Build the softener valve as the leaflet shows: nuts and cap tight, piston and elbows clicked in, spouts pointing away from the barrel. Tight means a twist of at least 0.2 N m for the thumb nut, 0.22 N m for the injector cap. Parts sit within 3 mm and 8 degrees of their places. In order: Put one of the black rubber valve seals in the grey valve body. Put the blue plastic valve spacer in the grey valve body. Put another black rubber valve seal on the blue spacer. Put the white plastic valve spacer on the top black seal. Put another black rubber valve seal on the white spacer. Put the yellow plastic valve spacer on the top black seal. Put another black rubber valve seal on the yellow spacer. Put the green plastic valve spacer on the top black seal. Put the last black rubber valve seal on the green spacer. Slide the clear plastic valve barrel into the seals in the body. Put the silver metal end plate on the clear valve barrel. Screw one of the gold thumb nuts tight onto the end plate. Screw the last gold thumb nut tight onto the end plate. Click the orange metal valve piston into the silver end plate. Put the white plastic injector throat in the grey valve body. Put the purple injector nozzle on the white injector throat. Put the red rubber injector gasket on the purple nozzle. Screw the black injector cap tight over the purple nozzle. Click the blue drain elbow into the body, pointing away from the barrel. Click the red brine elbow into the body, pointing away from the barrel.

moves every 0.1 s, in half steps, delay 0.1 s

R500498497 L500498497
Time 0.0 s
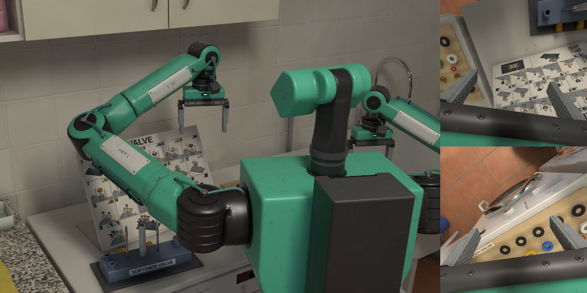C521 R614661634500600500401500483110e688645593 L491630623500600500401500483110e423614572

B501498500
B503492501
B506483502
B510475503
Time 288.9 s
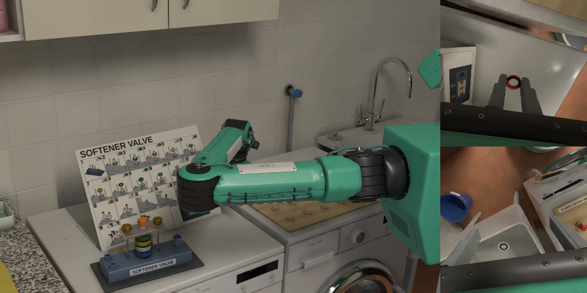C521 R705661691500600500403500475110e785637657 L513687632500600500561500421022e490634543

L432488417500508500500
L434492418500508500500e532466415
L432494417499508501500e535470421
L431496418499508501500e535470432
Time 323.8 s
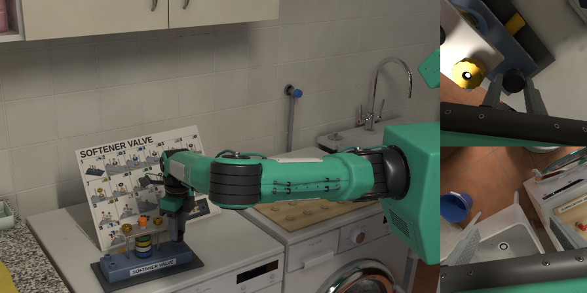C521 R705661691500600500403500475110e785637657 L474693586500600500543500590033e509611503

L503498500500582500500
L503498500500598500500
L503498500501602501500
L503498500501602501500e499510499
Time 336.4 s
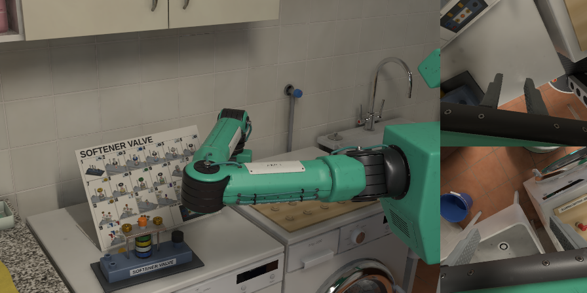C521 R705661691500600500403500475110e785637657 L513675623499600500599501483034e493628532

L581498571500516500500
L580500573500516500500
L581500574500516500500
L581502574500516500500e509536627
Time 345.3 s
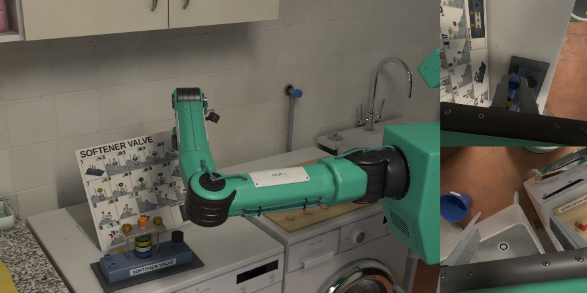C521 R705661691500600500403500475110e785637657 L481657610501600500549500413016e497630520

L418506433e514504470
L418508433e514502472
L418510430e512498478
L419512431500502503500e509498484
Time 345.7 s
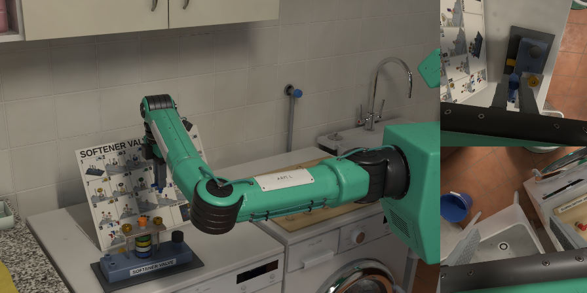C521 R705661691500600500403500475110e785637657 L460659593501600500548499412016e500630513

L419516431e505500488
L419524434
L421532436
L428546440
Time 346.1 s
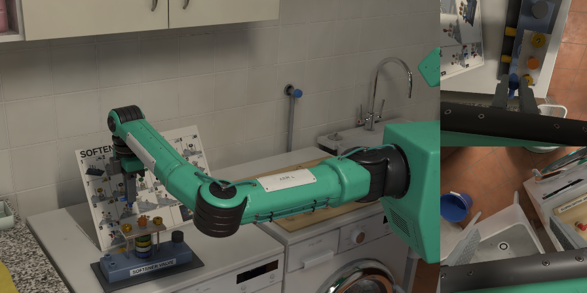C521 R705661691500600500403500475110e786636657 L444662580500600500547500412016e502630510

L440560450
L466578472e499506501
L491584492e503506497
L501566501501502501500e500508497
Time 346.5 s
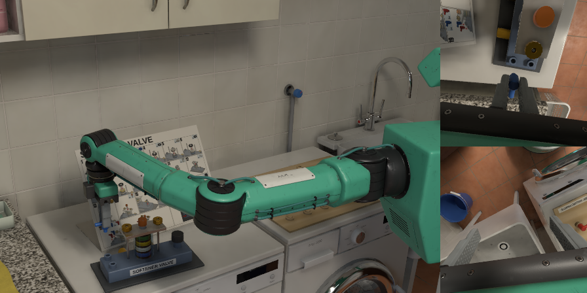C521 R705661691500600500403500475110e785637657 L428677568500600500547499412016e502630510

L503540503e497506503
L503518500e497498503
L504506498
hold
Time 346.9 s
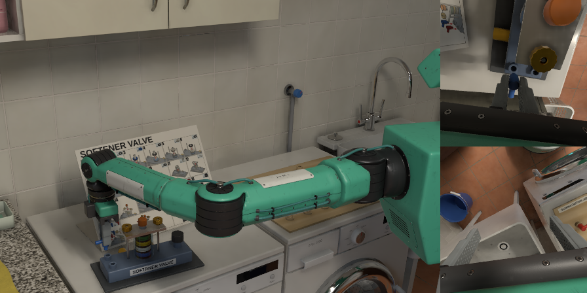C521 R705661691500600500403500475110e785637657 L428687568500600500546500411016e502630510

L503496500
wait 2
L503496500
L504496501
hold
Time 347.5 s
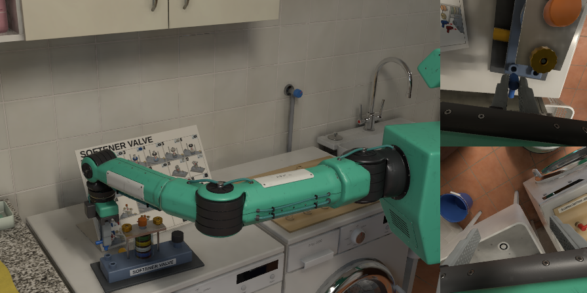C521 R705661691500600500403500475110e785637657 L428687568500600500546500411016e502630510

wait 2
L504498498
L504502498
L504506498
L504508498
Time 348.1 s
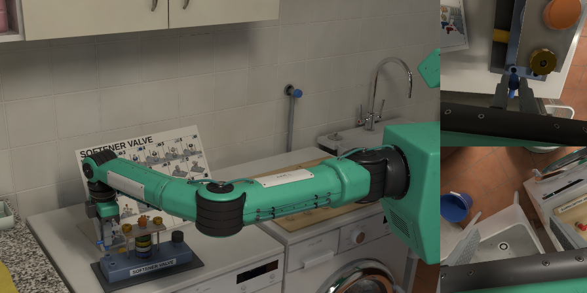C521 R705661691500600500403500475110e785637657 L429688568500600500546500411016e502630509

L504508498500498500500
L501508499
L501506499500500500500
L501506499
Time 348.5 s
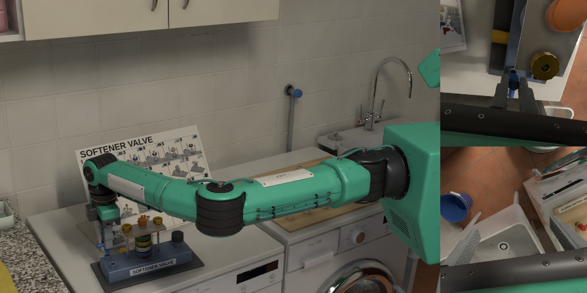C521 R705661691500600500403500475110e785637657 L429690568500600500547500412016e502630509

L503508500
L503508500
L503506500
L503506497
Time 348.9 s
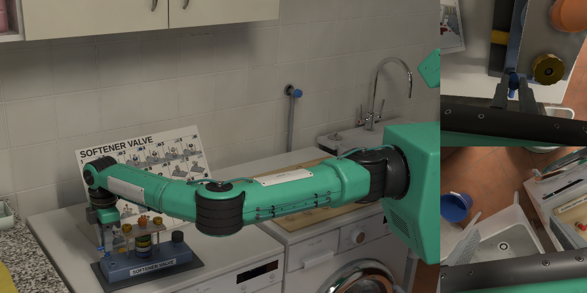C521 R705661691500600500403500475110e785637657 L429692568500600500547500412016e502630510

L503508497
L503508497
L503508497
L501506499
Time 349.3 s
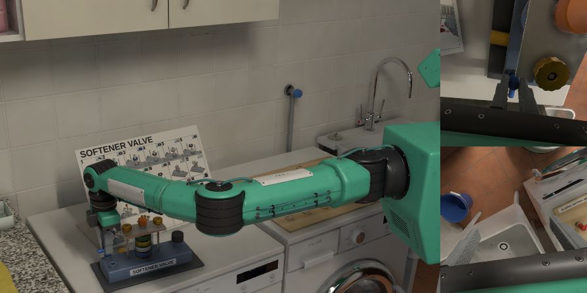C521 R705661691500600500403500475110e785637657 L429694568500600500547500412016e502630510

L503508497
hold
L501500499
hold
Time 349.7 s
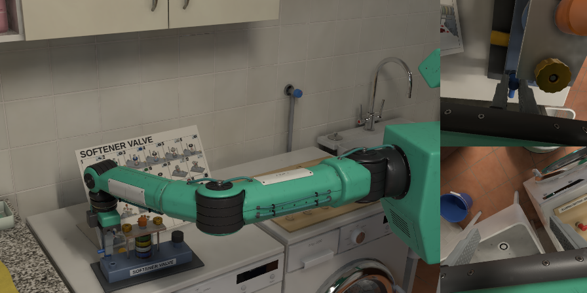C521 R705661691500600500403500475110e785637657 L429694568500600500547500412016e502630510

hold
L501500496
hold
hold
L501496496
L501494496
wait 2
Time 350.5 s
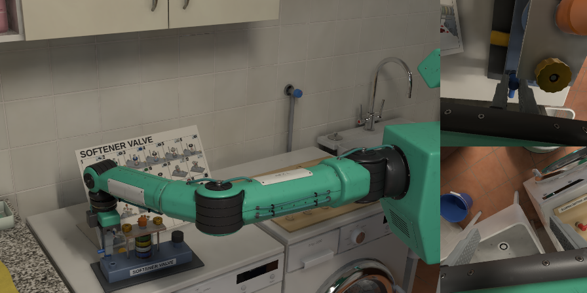C521 R705661691500600500403500475110e785637657 L429694568500600500547500411016e502630510

L503496497
hold
hold
hold
L501496499
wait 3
L503496497500500500514
hold
hold
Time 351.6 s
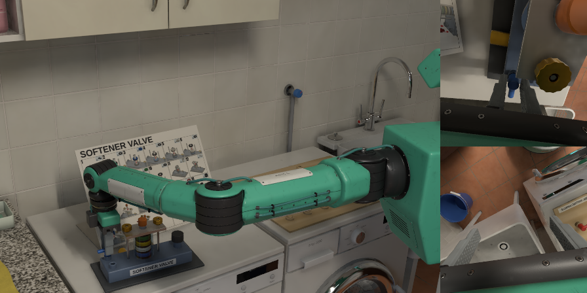C521 R705661691500600500403500475110e785637657 L429694568500600500547500412029e502630510

L503498500
L503494500
L501480499
L501460496
L503434497
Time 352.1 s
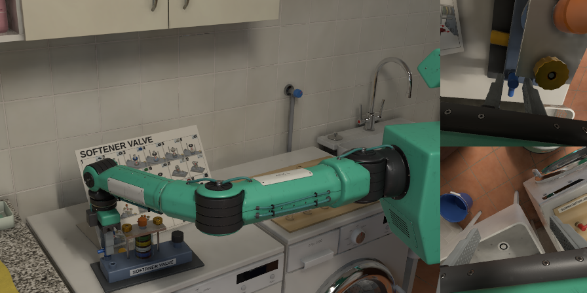C521 R705661691500600500403500475110e785637657 L429693568500600500547500411030e502630510

L506412500
L517402508e497502503
L535402518500500500504
L552416532
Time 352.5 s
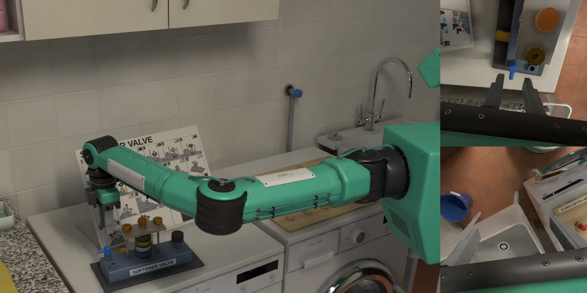C521 R705661691500600500403500475110e785637657 L429678568500600500547500412030e502629509

L568430541
L579444547
L585456553e501486499
L589466557e501472501
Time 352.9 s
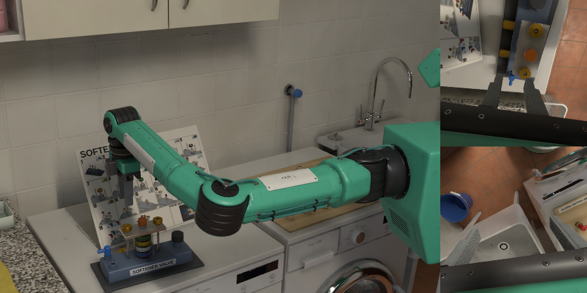C521 R705661691500600500403500475110e785637657 L444660578500600500547500412034e503628508

L592474557499498499500e500462506
L593482558e498476509
L592486560e492490515
L593492558e486504525
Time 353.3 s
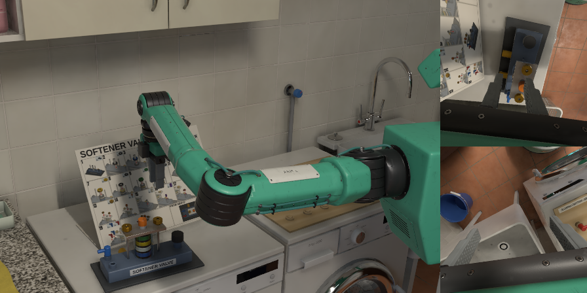C521 R705661691500600500403500475110e785637657 L463655590499600499548500412034e503622509

L593496558e483510528
L592498560e479510538
L592500560e475514548
L593502558
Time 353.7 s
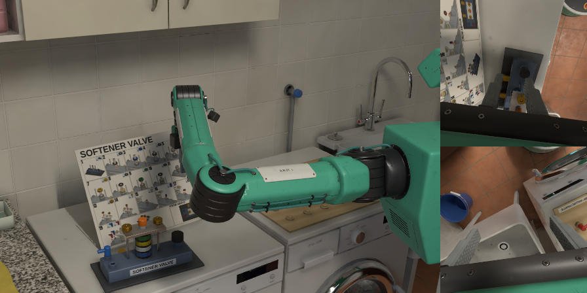C521 R705661691500600500403500475110e785637657 L482653603499600500548500412034e500623515

L593504558
L592506557
L590508558
L590510558
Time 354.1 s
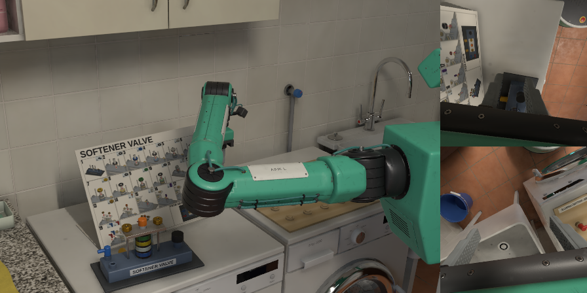C521 R705661691500600500403500475110e785637657 L502655616500600500548500412034e494627527

L590512558
L589512557500498500500
L589512557e485524605
L590514555e494518608
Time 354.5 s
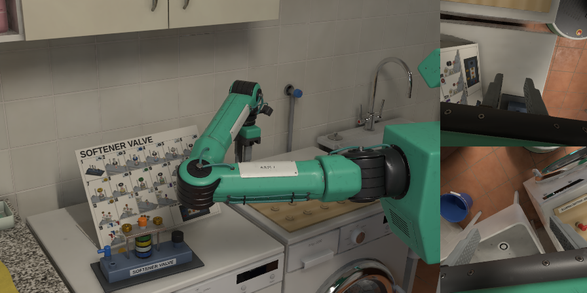C521 R705661691500600500403500475110e785637657 L522657629499600500548500412034e490633547

L592514557
L589516557
L589516557e512502606
L587518555e517486600
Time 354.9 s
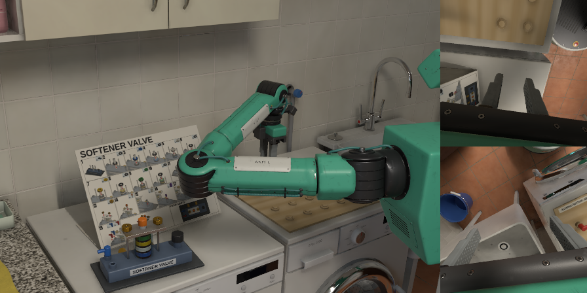C521 R705661691500600500403500475110e785637657 L541661642499600500548500413034e490637572

L587518555501500499500e524486601
L587520555e530490601
L588520558e539494603
L586520557e544500600
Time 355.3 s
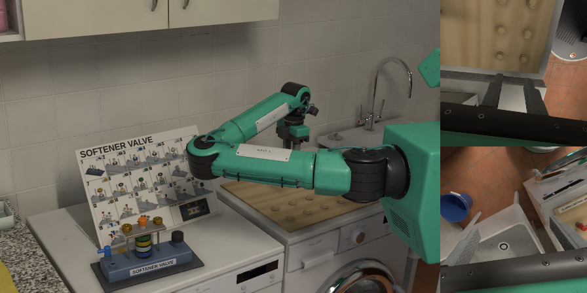C521 R705661691500600500403500475110e786637657 L558665653500600500548500413034e495635594

L587522555e547486594
L587522555501498499500e551484590
L585522556
L586524557
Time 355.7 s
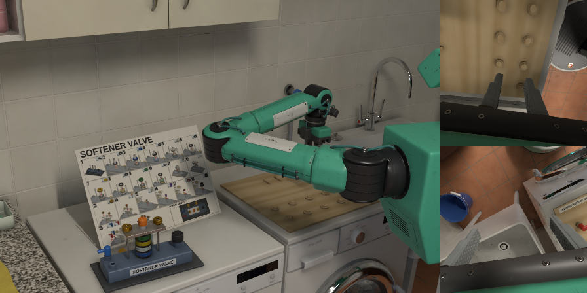C521 R705661691500600500403500475110e785637657 L580670668500600500549500413034e505632615

L585526556
L585526556
L585526556
L585526556
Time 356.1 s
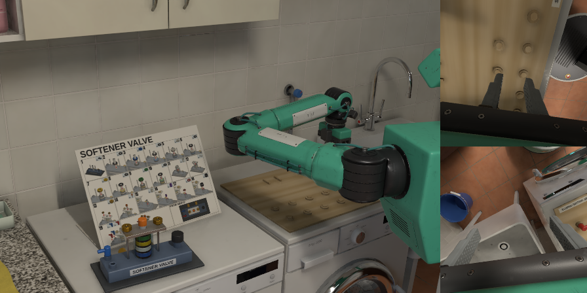C521 R705661691500600500403500475110e786637657 L599676680500600500549500413034e520635633

L583528557
L583530557
L582532556
L582532556501498499500
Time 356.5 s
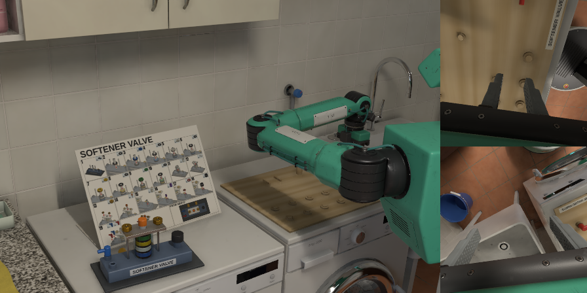C521 R706661691500600500403500475110e786637657 L618683693500600500549500413034e538637646

L580532554
L577532552
L569530546
L550522535
